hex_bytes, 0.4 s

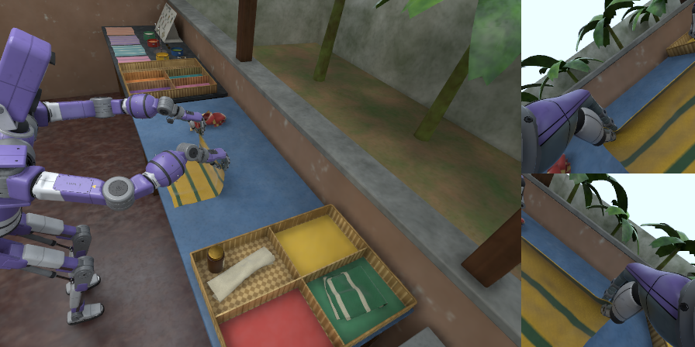R -86 854 1000, 26 95 19, 76 -32 57, 0, tips 16 39 123, 21 54 125, 4 54 124, -13 50 121. L -215 853 1255, 31 95 9, -91 32 -28, 0, tips 15 -40 125, 24 -51 126, 4 -50 126, -13 -47 121. Base. Camera 1025, 7 66 75, 99 -11 0

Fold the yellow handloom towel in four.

8495D87956EF80280BFFF80080080080080080080080080080080080086EA1F78D90F7F681CFF6800800800800800800800800800800800800800800800
